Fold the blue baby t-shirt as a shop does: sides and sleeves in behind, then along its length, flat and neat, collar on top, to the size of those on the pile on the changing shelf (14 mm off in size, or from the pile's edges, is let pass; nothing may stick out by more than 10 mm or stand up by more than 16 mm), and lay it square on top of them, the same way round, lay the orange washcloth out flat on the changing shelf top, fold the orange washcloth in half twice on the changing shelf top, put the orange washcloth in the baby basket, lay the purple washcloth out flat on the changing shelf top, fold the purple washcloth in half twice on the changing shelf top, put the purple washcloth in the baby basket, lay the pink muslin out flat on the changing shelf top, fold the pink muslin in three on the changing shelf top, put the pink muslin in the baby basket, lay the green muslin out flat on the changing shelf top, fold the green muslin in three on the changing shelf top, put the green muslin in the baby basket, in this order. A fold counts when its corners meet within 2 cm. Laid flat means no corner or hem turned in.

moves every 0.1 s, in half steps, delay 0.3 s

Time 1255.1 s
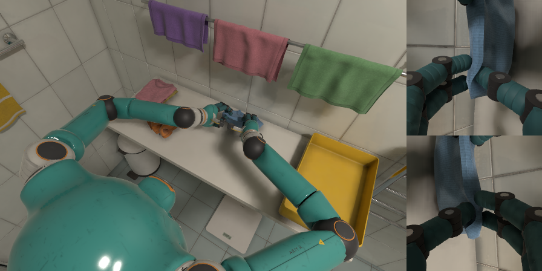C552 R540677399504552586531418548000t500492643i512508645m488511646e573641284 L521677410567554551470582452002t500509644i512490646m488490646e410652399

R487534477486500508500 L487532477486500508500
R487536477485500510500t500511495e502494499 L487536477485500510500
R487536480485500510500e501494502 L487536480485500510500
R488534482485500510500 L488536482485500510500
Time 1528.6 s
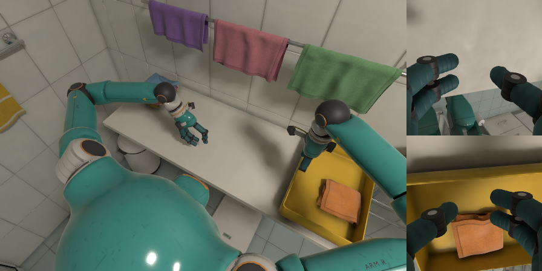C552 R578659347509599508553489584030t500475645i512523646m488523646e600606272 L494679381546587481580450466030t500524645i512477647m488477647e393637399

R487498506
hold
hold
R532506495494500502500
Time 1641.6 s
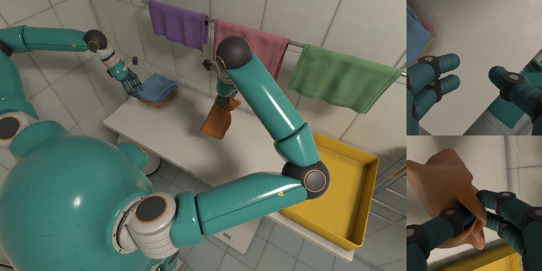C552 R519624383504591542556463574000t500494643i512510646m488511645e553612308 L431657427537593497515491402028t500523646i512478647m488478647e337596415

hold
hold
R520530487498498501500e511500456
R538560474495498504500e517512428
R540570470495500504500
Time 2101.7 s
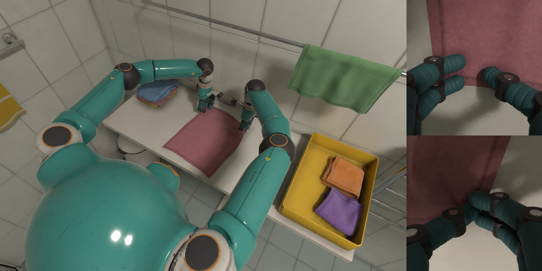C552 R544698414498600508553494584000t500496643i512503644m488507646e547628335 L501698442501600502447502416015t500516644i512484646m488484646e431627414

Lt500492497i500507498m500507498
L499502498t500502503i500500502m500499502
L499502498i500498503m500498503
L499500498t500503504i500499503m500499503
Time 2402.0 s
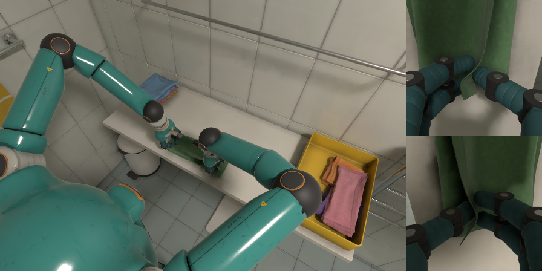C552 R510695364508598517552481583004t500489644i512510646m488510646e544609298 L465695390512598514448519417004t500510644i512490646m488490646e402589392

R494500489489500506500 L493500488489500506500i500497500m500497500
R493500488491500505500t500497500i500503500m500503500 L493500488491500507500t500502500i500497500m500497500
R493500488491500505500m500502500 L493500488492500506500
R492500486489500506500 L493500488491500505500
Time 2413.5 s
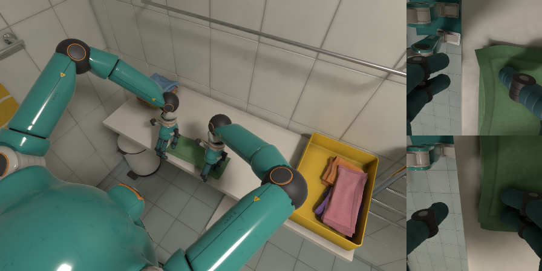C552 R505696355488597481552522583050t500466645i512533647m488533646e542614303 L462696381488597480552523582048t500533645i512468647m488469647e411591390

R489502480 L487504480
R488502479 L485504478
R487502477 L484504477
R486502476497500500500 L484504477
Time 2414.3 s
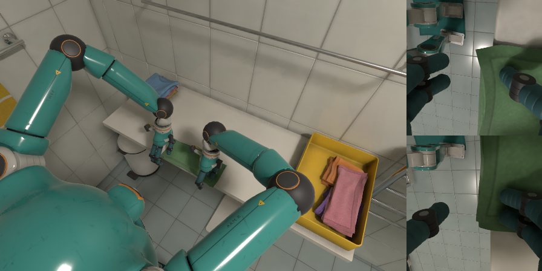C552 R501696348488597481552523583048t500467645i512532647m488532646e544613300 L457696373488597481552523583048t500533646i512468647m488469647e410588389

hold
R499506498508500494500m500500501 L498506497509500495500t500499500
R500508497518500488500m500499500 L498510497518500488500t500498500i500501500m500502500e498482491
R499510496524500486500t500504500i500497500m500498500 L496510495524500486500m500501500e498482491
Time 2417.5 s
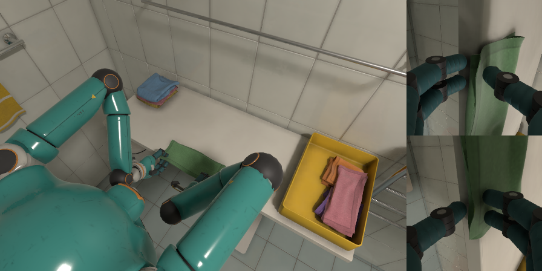C552 R502701349543560568531420551015t500484645i512516647m488517647e532617313 L458701374542560568532420551014t500516645i512485646m488485647e424616390

Rt500506498i500493498m500493498 Lt500488495i500509497m500508497
R499502498498500501500t500503499
R499502498497500502500t500504498i500493498 L500502500498500501500t500487495i500509497m500508497
R500498500495500504500t500504498 L498498501495500504500
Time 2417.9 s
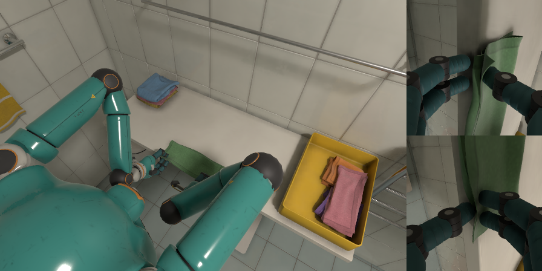C552 R501701349543560568531420551002t500493643i512512646m488512645e532617313 L458701375542560568532420551010t500515645i512488646m488488646e424616390

R500496497491500505500t500507497i500491497m500491497 L497494500492500506500t500490496i500507497m500507497
R500494497489500506500t500508497i500490497m500491497 L499494498489500506500i500508497
R500496500492500506500m500491497 L499494498491500505500m500506498
R500498500492500506500t500508497i500490496m500491497 L500496500491500505500
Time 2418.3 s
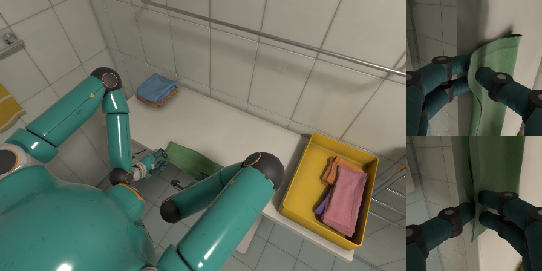C552 R501700349541563566533422553001t500493642i512511646m488511645e533615312 L458700375541563566534422553001t500509643i512491645m488492644e423613391

R500498500491500505500 L500498500491500505500i500508497m500506498e490478500
Rt500509496m500490496 Lt500490496
Ri500489496
Li500508497m500507498
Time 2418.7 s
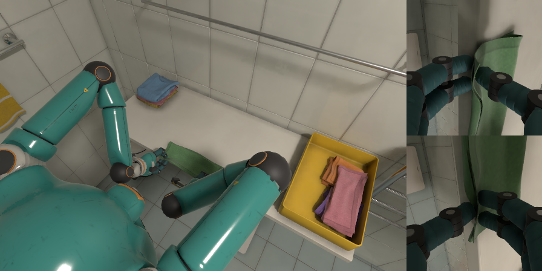C552 R501699348539568563536426557000t500494643i512511646m488511646e534612310 L458699374539568562536427558001t500509643i512491645m488492645e420610392

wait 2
R503494500498500501500 L501494502497500502500i500509497m500507497
R503486500495500504500 L501486502495500504500t500489496
R502480503492500503500 L502478503495500504500
R502476506494500502500 L501478504495500504500t500489495i500509496m500508497
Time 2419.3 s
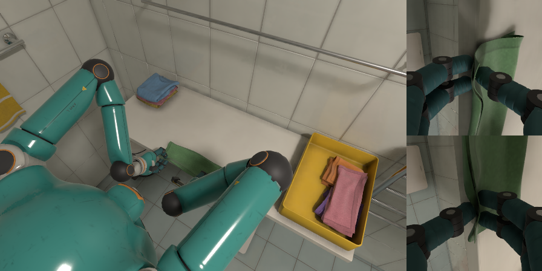C552 R501699348538569561536428559000t500494643i512511646m488510646e535610310 L458699374538569561537428559001t500509643i512491645m488492645e419607392

R504476505495500504500 L502476506494500502500t500489495i500510496
R504476505494500505500 L505476506492500503500
R505474509489500506500 L506474508489500506500
R507470512486500508500 L507472512486500508500e463448496
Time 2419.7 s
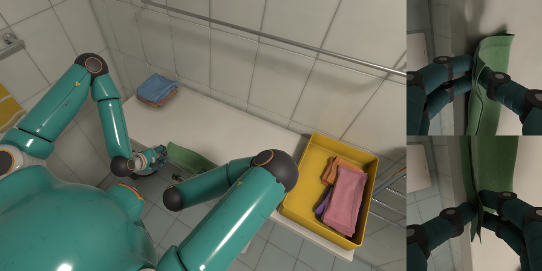C552 R502696349537572559538431561000t500494643i512511647m488509645e536605307 L458695375536572559538431561000t500509644i512491646m488492645e416603392

R510468515485500510500 L508470517485500510500m500509496
R512468518485500510500 L509468518483500511500
R512466521485500510500 L513466520483500511500
R513466523483500511500e494456474 L515466522485500510500
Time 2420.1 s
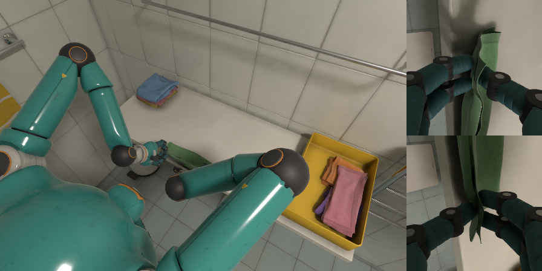C552 R503690350533578553541437566000t500494643i512511646m488509645e537597302 L459690376533578553541437566000t500509644i512491646m488492645e409594392

R516464526483500511500 L514464524485500510500
R518460529483500511500 L514460524483500511500
R519460531480500511500 L516460526482500512500
R521458532480500511500 L515458529482500512500e477476490
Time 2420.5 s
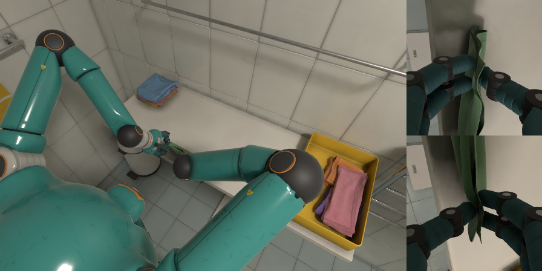C552 R505683354527586543546449573000t500494643i512510646m488509645e538587296 L461683380527586543546449573000t500508644i512491646m488492645e400584390

R516464526482500512500 L515464529480500511500e487486493
R511468520483502511500 L517470528483502511500
R503476510491510507500 L518478526491512507500
R497484502498518504500i500489495 L517484525497520505500
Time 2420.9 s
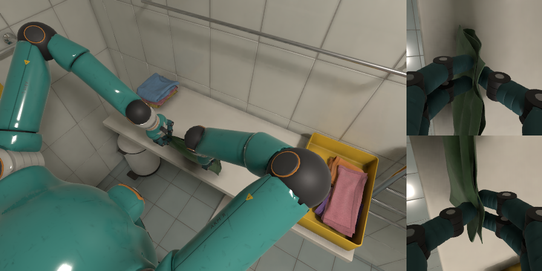C552 R509674361519594529550465579000t500494643i512510646m488509645e537582292 L465673386518594530550465579000t500508644i512491646m488492645e394578388

R492486496502524503500 L517486525501524504500
R491488495502526503500e488486502 L522486524502526503500
R489490493502526503500e484484505 L524490524504526502500
R489490493501524502500 L523490525504524502500
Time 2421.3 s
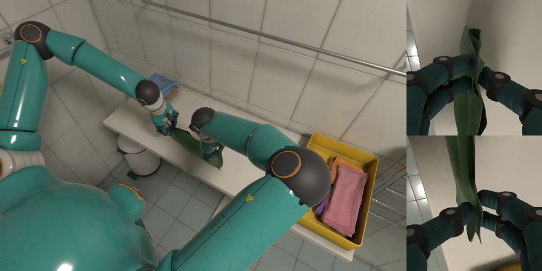C552 R510669363516596523559472576000t500494643i512510646m488509645e536580292 L469669391516596522559473576000t500508644i512491646m488492645e393579389

R488492492500524503500 L523492525502524503500
R487488493502526503500 L527488524502526503500
R484492490501526504500 L525494521502526503500
R484494490501526504500 L526492520504526502500
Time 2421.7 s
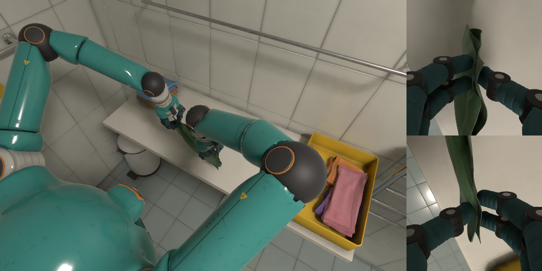C552 R507667361518596521573472563000t500494643i512510646m488509645e533577293 L474666397518596521573473563000t500508644i512491646m488492645e394581390

R484494490502526503500 L525492518502524503500
R484494490501524502500 L524494517502524503500
R483494491501524502500 L522494515502526503500
R483492491502526503500 L520494512502526503500
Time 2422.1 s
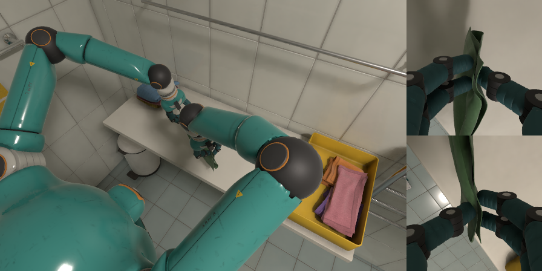C552 R504665359519596519584474547000t500494643i512510646m488509645e531575294 L480664401519596519584474547000t500508644i512491646m488492645e398584391

R483492491501526504500e481482502 L520492509502524503500
R484492492501524504500e482488507 L519492508503524500500
R483492495501524502500e484488505 L518492503503526500500
R483494495503526500500 L516494500504526502500
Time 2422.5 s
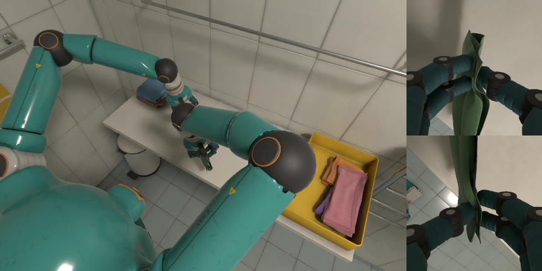C552 R501663357521596517592475530000t500494643i512510646m488509645e527572295 L484663404520596517592475530000t500508644i512491646m488492645e400587391

R482496494503526500500 L516496500504524502500
R481492495503524500500 L519488498504524499500
R482492497503524500500 L519492495503526500500
R480494498503526500500 L520494497503526500500
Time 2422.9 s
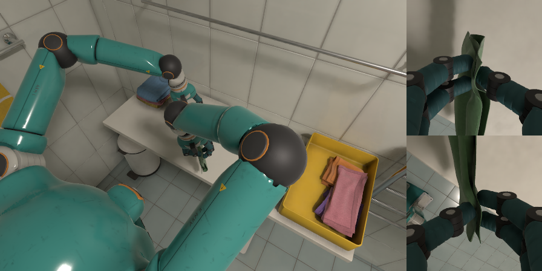C552 R497662356523596515596476512000t500494643i512510646m488509645e523570296 L488662404522596515596476511000t500508644i512491646m488492645e402588392

R480494498504526502500 L522494495503526500500
R479494499504526502500 L523494494506524501500
R478494497503524500500 L524494491506524501500
R476494499503524500500 L523494490503526500500e518500493
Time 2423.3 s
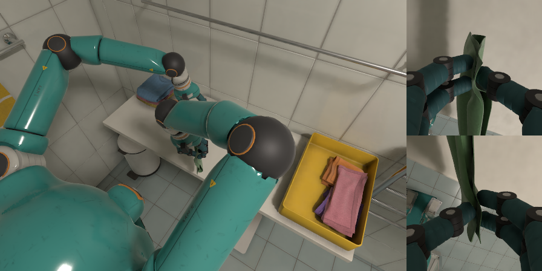C552 R493660355525596513597476495000t500494643i512510646m488509645e520569298 L492660404524596513597476495000t500508644i512491646m488492645e404589392

R477494500503526500500 L523494490503526500500e516502495
R476492502503526500500 L524494491504526499500
R474496500503526500500 L523500487504524502500
R476494502506526501500 L526492487503524500500
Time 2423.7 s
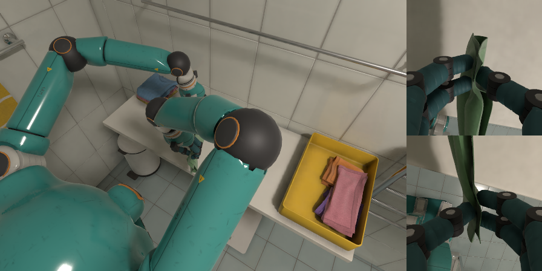C552 R488659355527596511594477474000t500494643i512510646m488509645e514566300 L498658402526596510594477474000t500508644i512491646m488492645e408590390

R476494502504524502500 L526492484503526500500
R477496500503522500500 L524496486504524499500t500489495
R486498501500514500500 L515498490503514500500
R496500501500506500500
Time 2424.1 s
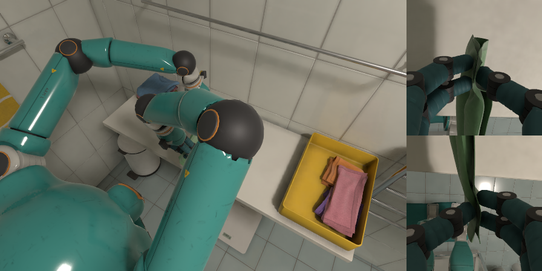C552 R483657355528596508587478456000t500494643i512510646m488509645e508565302 L503657399528596508587478456000t500508644i512491646m488492645e413592390

hold
hold
hold
hold
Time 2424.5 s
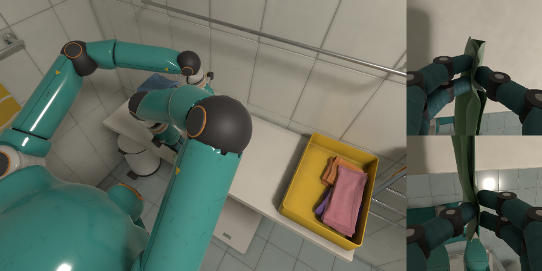C552 R480657355528596506583479448000t500494643i512510646m488509645e506565303 L505657397528596507583479448000t500508644i512491646m488492645e414593389

hold
hold
hold
hold
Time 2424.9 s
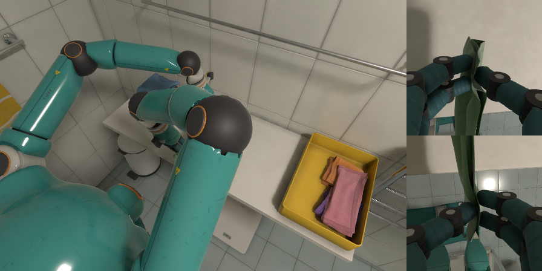C552 R480657355529596507583479448000t500494643i512510646m488509645e506564303 L505657397528596507583479448000t500508644i512491646m488492645e414593389

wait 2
R500498500 L500498500
R503490498499500498500 L504490499500500497500
R508480497498500497500e497486487 L509480498499500496500
R509476495498500497500 L512476496498500497500
R509478495499500496500 L512478496498500497500
R506488498 L507488499
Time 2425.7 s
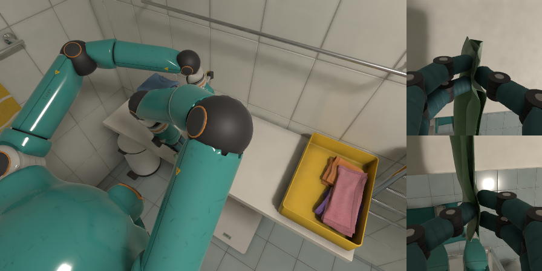C552 R481655355529595506583478448000t500494643i512510646m488509645e506563302 L506655397530595506583478448000t500508644i512491646m488492645e414592389

L503496500
R500500500 L500500500
hold
hold
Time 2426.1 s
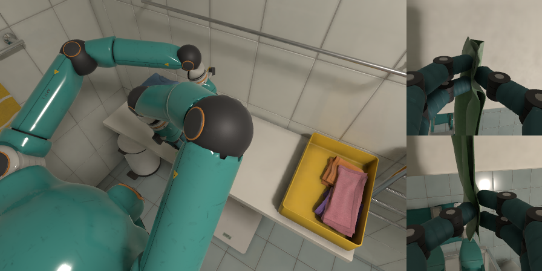C552 R483652354531595505582476448000t500494643i512510646m488509645e506562301 L508652396531595505582476449000t500508644i512491646m488492645e415591389

hold
B501498500
B502494500
B502491500
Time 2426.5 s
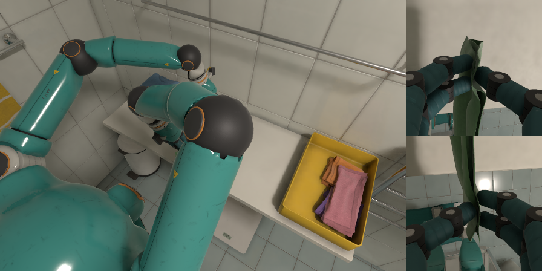C552 R483652354531595505582476448000t500494643i512510646m488509645e506562301 L508652396531595505582476449000t500508644i512491646m488492645e415591389

B503488500
B504484500
B505481500
B505479500
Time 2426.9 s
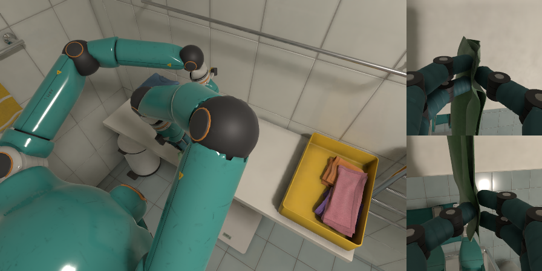C552 R486652353531595505582476448000t500494643i512510646m488509645e509562300 L511652395531595505582476449000t500508644i512491646m488492645e418591387

B506476500
B507473500
B507471500
B508469500
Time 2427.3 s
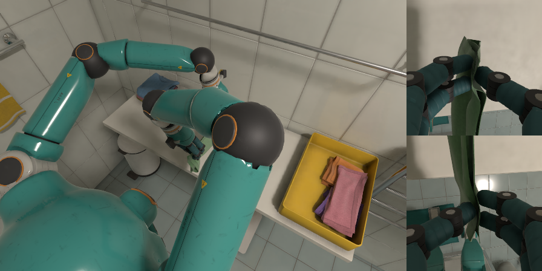C552 R493652350531595505582476448000t500494643i512510646m488509645e515562297 L518652392531595505582476449000t500508644i512491646m488492645e424591385

B508467501
B509465501
B509464500
B510463500
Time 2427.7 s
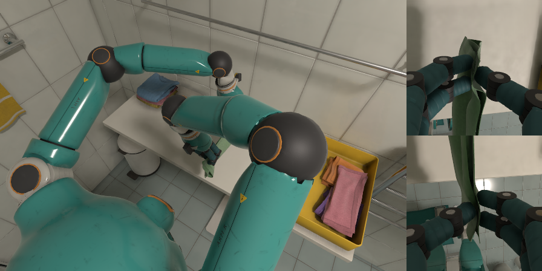C552 R507652345531595505582476448000t500494643i512510646m488509645e531562291 L532652387531595505582476449000t500508644i512491646m488492645e439591379

B510462500
B510461500
B510460500
B510460500
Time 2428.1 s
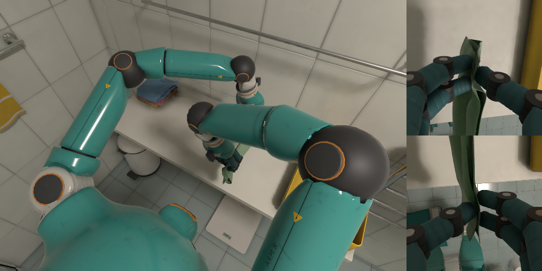C552 R521652340531595505582476448000t500494643i512510646m488509645e542562287 L546652381531595505583476449000t500508644i512491646m488492645e451591375

B510461500
B510461500
B509462501
B509463501
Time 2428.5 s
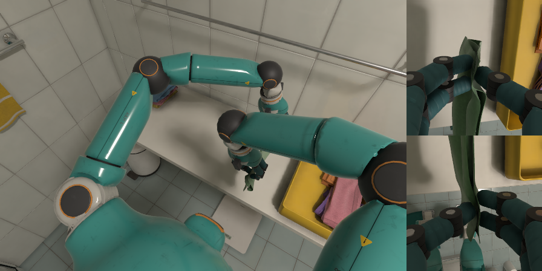C552 R537652333531595505582476448000t500494643i512510646m488509645e559562280 L562652375531595505582476449000t500508644i512491646m488492645e467591368

B509464500
B509465500
B508467500
B508469500
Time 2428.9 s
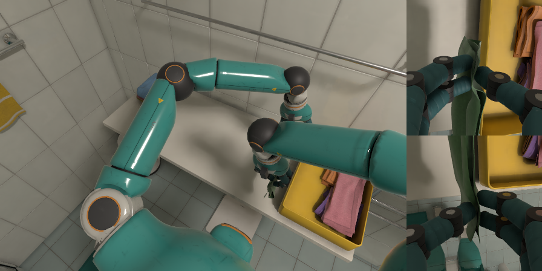C552 R555652326531595505582476449000t500494643i512510646m488509645e578562273 L580652368531595505583476449000t500508644i512491646m488492645e487591360

B507472500
B507474500
B506476500
B505479500
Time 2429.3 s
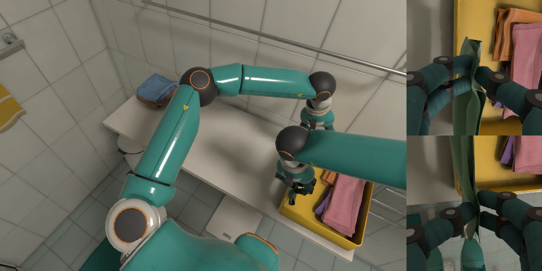C552 R566652322531595505582476449000t500494643i512510646m488509645e588562269 L591652364531595505583476449000t500508644i512491646m488492645e497591357

B505482500
B504485500
B503488500
B502491500
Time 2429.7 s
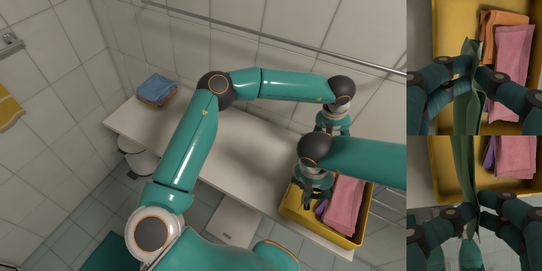C552 R577652318531595505582476449000t500494643i512510646m488509645e600562264 L602652360531595505583476449000t500508644i512491646m488492645e509591352

B501495500
hold
hold
hold
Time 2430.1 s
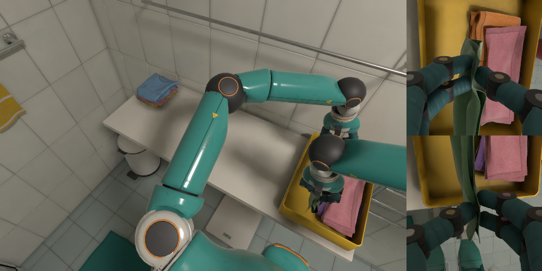C552 R580652317531595505582476449000t500494643i512510646m488509645e604562263 L605652358531595505583476449000t500508644i512491646m488492645e512591351

hold
hold
hold
hold
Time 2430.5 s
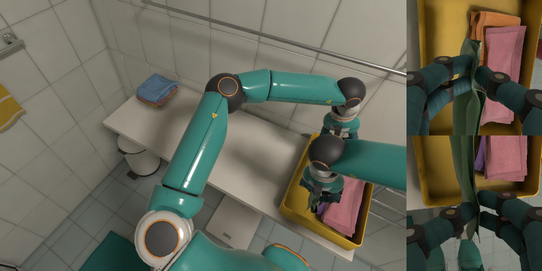C552 R580652317531595505582476449000t500494643i512510646m488509645e604562263 L605652358531595505583476449000t500508644i512491646m488492645e512591351

R525502496 L525502496
R550504489 L550504489
R560506485 L562506484
R557506485 L560506485
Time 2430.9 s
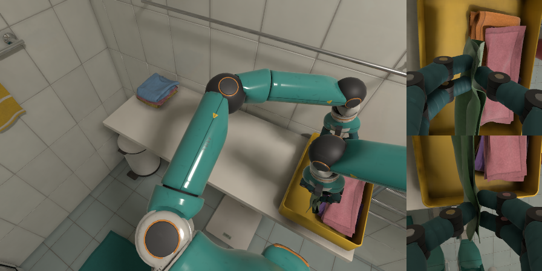C552 R581652317531595505582476449000t500494643i512510646m488509645e604562263 L606652358531595505583476449000t500508644i512491646m488492645e512591351

R551506487 L551506487
R546506487 L546506487
R544506485e524502478 L543506486
R542508485e523500477 L544508485
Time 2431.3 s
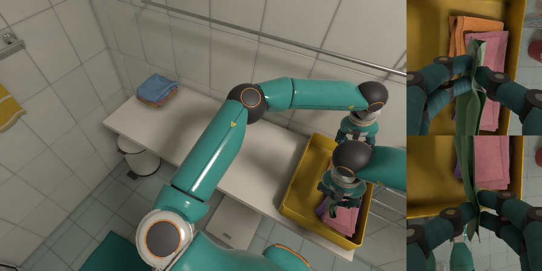C552 R593653313531595505582476449000t500494643i512510646m488509645e612563258 L618653355531595505583476449000t500508644i512491646m488492645e524595346

R540508486e523500477 L542508485
R538508487 L538508487
R537508486 L536510487
R534512485 L534514485
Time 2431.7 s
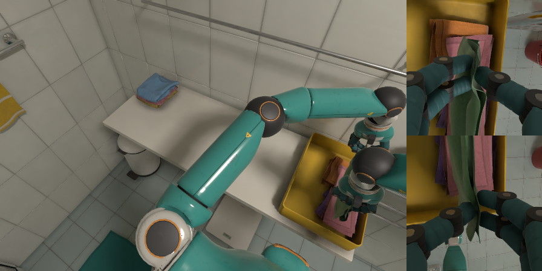C552 R603655310531595505582476449000t500494643i512510646m488509645e619564252 L628655351531595505583476449000t500508644i512491646m488492645e536600337

R533510487 L534510485
R531510488 L533510487
R527510486 L528510488
R524512486 L524512488
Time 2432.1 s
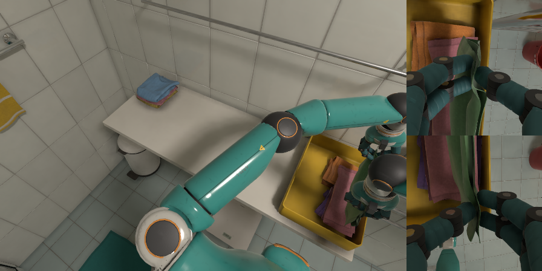C552 R611657307531595505582476449000t500494643i512510646m488509645e625565248 L636657348531595505583476449000t500508644i512491646m488492645e545605329

R514508492 L515508493
hold
hold
L500500500
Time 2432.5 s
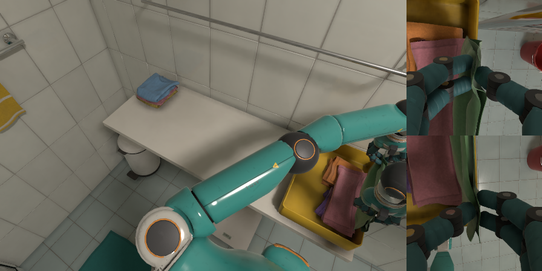C552 R616660304531595505582476449000t500494643i512510646m488509645e628566245 L641659346531595505582476449000t500508644i512491646m488492645e552610320

hold
hold
hold
hold
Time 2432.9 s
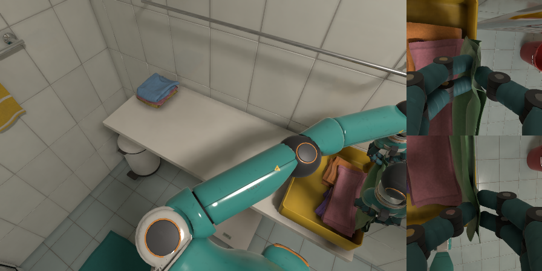C552 R616659304531595505582476449000t500494643i512510646m488509645e628566245 L641659346531595505582476449000t500508644i512491646m488492645e552610320

hold
hold
hold
hold
